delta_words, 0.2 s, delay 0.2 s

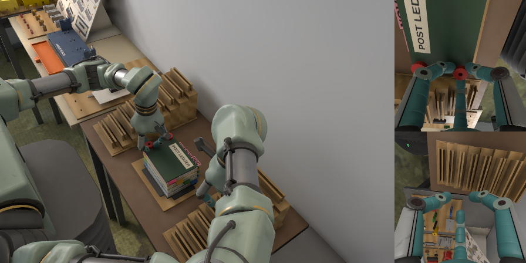R 93 635 386, 0 100 0, 98 0 21, 35, tips 0 -25 146, 22 13 146, -22 13 147. L -106 763 652, 0 100 0, -33 0 -94, 21, tips 0 18 146, 15 -9 146, -17 -9 146. Base. Camera 870, 4 73 68, 100 -5 0

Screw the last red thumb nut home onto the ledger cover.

R right 0 open 1t500500500i500500500m501500500 L right 1 near 1 ccw 24 open 8t500504500i504498500m497498500 B500500500
